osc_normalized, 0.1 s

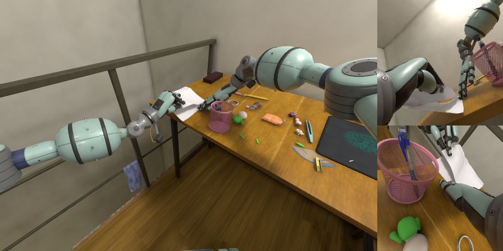R 689 -182 744, -4 -15 -99, 28 95 -16, 31, tips 55 104 74, 27 143 97, 4 156 98, -17 145 98. L 666 -2 812, 66 -61 -44, -33 30 -90, 0, tips 10 -40 125, 17 -49 125, 6 -44 66, -10 -42 58. Camera 131 -4 1123, 78 -3 -63, -4 -100 0

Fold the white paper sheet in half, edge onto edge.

[0.000, 0.000, 0.000, 0.000, 0.000, 0.000, 0.66, 0.000, 0.000, 0.000, 0.000, 0.000, 0.000, 0.000, 0.000, 0.000, 0.000, 0.000, 0.000, -0.015, -0.004, -0.016, 0.012, 0.013, 0.005, 1.00, 0.000, 0.000, 0.000, 0.000, 0.000, 0.000, 0.000, 0.000, 0.000, 0.000, 0.000, 0.000]
